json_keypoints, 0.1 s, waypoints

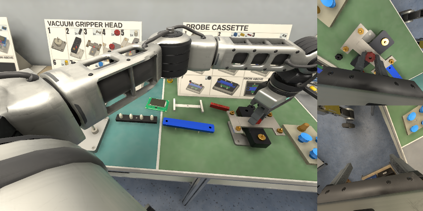R 350 -370 206, 0 0 -100, 97 24 0, 110. L 510 -39 88, 0 0 -100, -90 44 0, 27. Base. Head 36 46. Camera 105 48 431, 56 41 -72, 59 -80 0
{"right": {"points": [350.2, -370.1, 326.4, 287.2, -384.9, 206.2, 413.5, -354.3, 206.5]}, "left": {"points": [510.6, -39.1, 208.4, 489.3, -29.0, 88.5, 531.4, -49.5, 88.4]}, "base": [0.0, 0.0, 0.000], "head": [0.635, 0.801]}

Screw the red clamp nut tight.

{"right": {"points": [351.2, -370.1, 326.3, 288.3, -385.3, 206.1, 414.3, -353.6, 206.4]}, "left": {"points": [511.0, -39.4, 208.1, 508.8, -29.4, 88.1, 513.0, -49.0, 88.1]}, "head": [0.633, 0.800]}
